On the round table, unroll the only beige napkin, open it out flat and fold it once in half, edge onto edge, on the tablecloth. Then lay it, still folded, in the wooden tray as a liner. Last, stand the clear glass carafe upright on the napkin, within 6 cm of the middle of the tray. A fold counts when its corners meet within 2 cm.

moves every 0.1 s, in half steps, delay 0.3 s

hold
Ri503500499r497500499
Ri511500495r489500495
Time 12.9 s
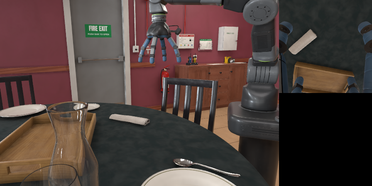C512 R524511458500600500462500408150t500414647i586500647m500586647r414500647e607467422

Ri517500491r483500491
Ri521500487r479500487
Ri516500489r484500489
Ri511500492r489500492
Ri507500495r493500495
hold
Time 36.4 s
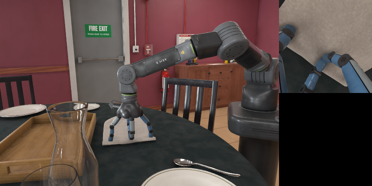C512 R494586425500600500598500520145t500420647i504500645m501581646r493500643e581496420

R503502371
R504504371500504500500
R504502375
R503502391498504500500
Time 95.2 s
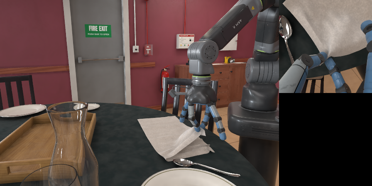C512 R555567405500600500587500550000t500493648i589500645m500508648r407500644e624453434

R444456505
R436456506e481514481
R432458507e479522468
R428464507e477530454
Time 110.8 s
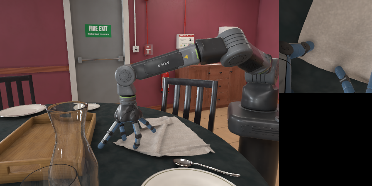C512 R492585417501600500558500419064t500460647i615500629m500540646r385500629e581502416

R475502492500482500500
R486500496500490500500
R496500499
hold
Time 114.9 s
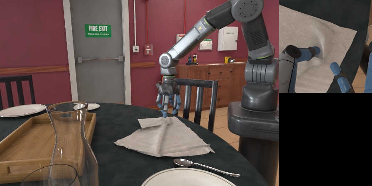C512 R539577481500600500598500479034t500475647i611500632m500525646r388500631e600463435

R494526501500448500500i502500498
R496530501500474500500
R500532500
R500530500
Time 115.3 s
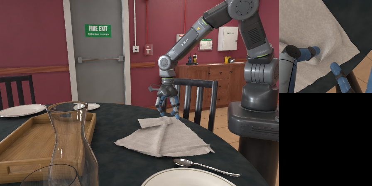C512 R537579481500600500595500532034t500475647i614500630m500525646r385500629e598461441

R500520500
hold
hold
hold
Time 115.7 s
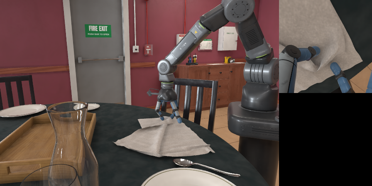C512 R537584481501600500593499538034t500475647i614500629m500525646r385500629e595463442

Rt500503500m500498500
Rt500505500m500495500
Rt500505500
Rt500505500m500495500
Rt500505500m500495500
Rt500505500m500495500
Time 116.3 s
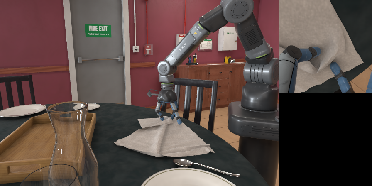C512 R537585481501600500593500538030t500477647i614500629m500523647r385500629e595464442

Rt500505500m500495500
Rt500505500m500495500
Rt500505500m500495500
Rt500505500m500495500
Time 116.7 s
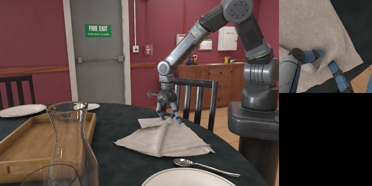C512 R537585481501600500593500538018t500484647i614500629m500518647r385500629e595464442

Rt500505500m500494500
Rt500505500m500494500
Rt500505500m500494500
Rt500505499m500493499
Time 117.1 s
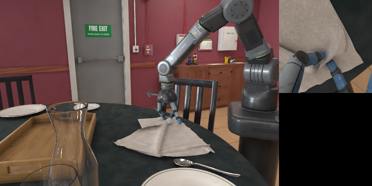C512 R537585481501600500593500538006t500490647i614500629m500512647r385500629e595464442

Rt500507499m500491501
Rt500507496m500485497
Rt500519489i496500504m500473482r505500504
Rt500530480i494500505m500460467r506500505
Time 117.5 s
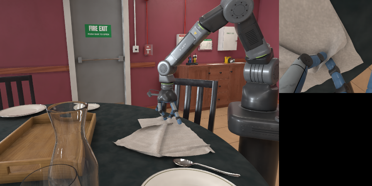C512 R537585481501600500593500538000t500493648i614500629m500509649r385500629e595464442

Rt500534476i494500505m500457461r506500505
Rt500532477i494500505m500456462r506500505
Ri494500505r506500505
Ri493500505r507500505
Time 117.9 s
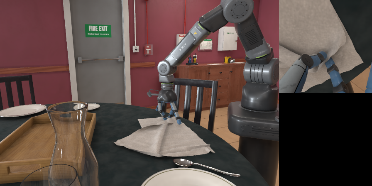C512 R537585481501600500593500538000t500493649i612500632m500508651r389500632e595464442

Rr507500504
Rr506500504
Ri496500502r507500504
Ri495500503r507500504
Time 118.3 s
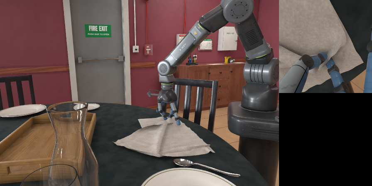C512 R537585481501600500593500538000t500494648i604500638m500508651r395500637e595464442

Ri495500503r504500502
R500498500i495500503r503500502
R498480500r503500501
R496460499i498500501r502500501
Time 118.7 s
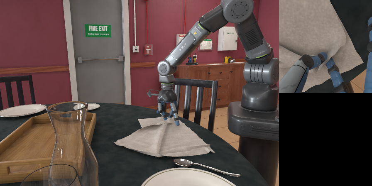C512 R537585481501600500593500538000t500494648i599500641m500508651r404500643e595464442

R490442498
R482434499r502500501e527484498
R470430499i499500500r502500500e517490497
R456428499e507498497
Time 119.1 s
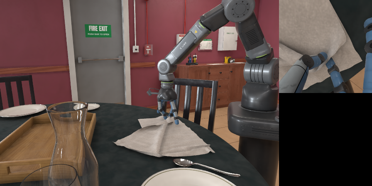C512 R537582481501600500593500538000t500494648i594500644m500509651r408500644e596462442

R443430499i499500500r501500500e494504499
R436434498i498500501e482512499
R427444498i497500501e470520499
R422454496e460528500
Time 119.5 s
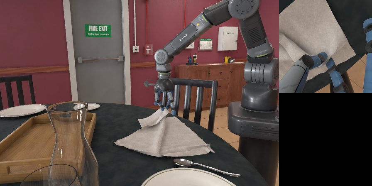C512 R532570481500600500593500538000t500494648i593500644m500509651r410500645e600460442

R418464495e453534503
R424470494e455534505
R448482496e469524505
Re486512502
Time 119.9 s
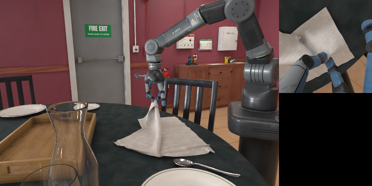C512 R520560480501600500593499538000t500494648i590500645m500509651r410500645e595463442

hold
hold
hold
hold
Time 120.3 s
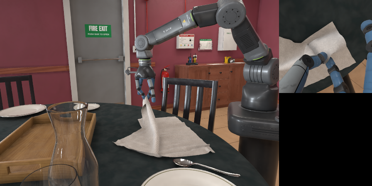C512 R510556479501600500593499538000t500494648i589500645m500509651r410500645e589468442

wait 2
R478502498
R454508497
R432514495
R422520496
R420528495
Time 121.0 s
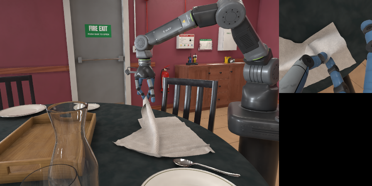C512 R509556479500600500593500538000t500494648i589500645m500509651r410500645e588468442

R422540496
R430554495
R440562496
R450568496
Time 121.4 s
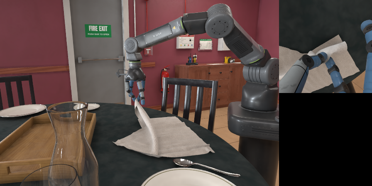C512 R497559479501600500593499538000t500494648i589500645m500509651r410500645e579478445

R458568497
R468566497
R476560496
R484554497500500502500
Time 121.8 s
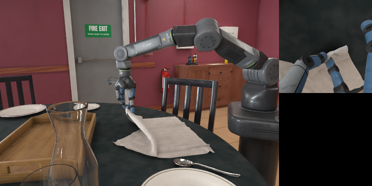C512 R486569478501600500593499538000t500494648i589500645m500509651r410500645e570489448

R490546498
R494532499
hold
hold
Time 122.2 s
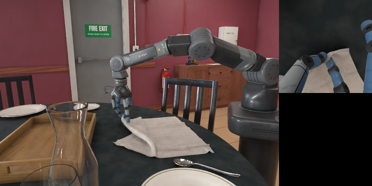C512 R481580477501600500593499538000t500494648i589500645m500509651r410500645e566498450

hold
hold
hold
R498500500t500523483i504500498m500464471r496500498
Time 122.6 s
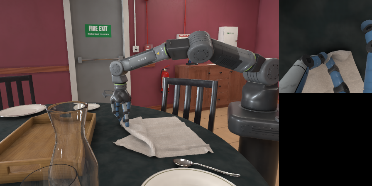C512 R480584477500600500593500538000t500494648i589500645m500509651r410500645e565500451

R494500499t500498495i514500492m500495492r486500493
R492500499t500473500i516500491m500523498r482500490
R486498498t500472500i519500488m500528498r483500489
R482494497t500477500i514500490m500530499r489500491
R484478497t500488499m500516499r492500493
R488462498500504500500
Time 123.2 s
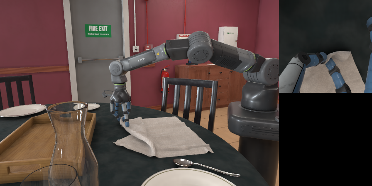C512 R479584477500600500593500538006t500488646i600500639m500510646r398500639e565500451

R500456498500526500500i503500497
R513462496500550500500
R528476492500574500500
R534484491500590500500
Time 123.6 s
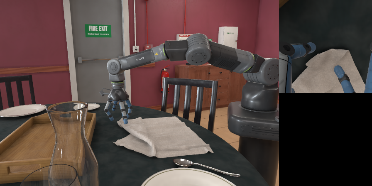C512 R477581476500600500593500537058t500463646i612500632m500537646r387500630e564502453

R538490490500596498500
R540490492500598498500
R542490493500598498500
R542490491500598500500
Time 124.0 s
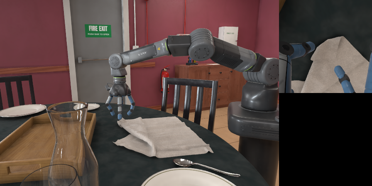C512 R480576475500600500600500500060t500462646i612500631m500538646r386500629e566497449

R542490491500598500500
R540490490500596498500
R533492493500582498500
R527494494500566498500
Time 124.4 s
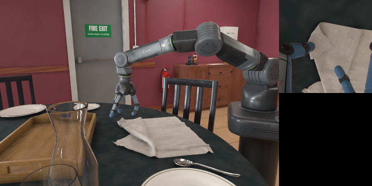C512 R487574474500600500583500444060t500462646i612500631m500538646r386500629e571492441

R517496497500540500500
hold
R502500500
hold
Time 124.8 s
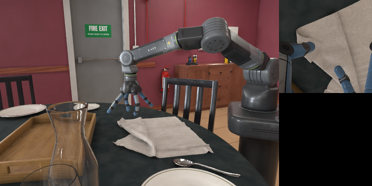C512 R494573473500600500545500411060t500462646i612500631m500538646r386500629e574490435

hold
R500504502502474500500t500505500i502500498m500495500
R501506504502448502500t500511500m500489500
R503510507503424507500t500511500m500488500
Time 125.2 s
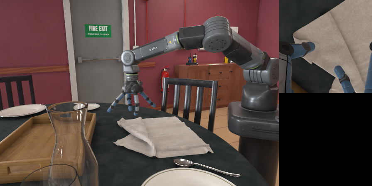C512 R494572473500600500538500407060t500462646i612500631m500538646r386500629e575489435

R505510507503414509500t500512500i503500497m500488500
R507512509505408509500t500512500m500488500
R505512509505406507500t500512500m500488500
R505514509505404507500t500511500m500488500
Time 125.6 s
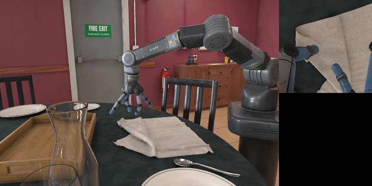C512 R495573473498600500564502423039t500473646i611500632m500528647r386500629e576488435

R505514509503404507500t500504498i503500497m500494497r500500501
R505516507503408507500t500512494i501500499m500482491r504500503
R505518507503416507500t500502500i504500497m500497500r501500500
R503528505503442507500t500506498i503500498m500490496r501500501
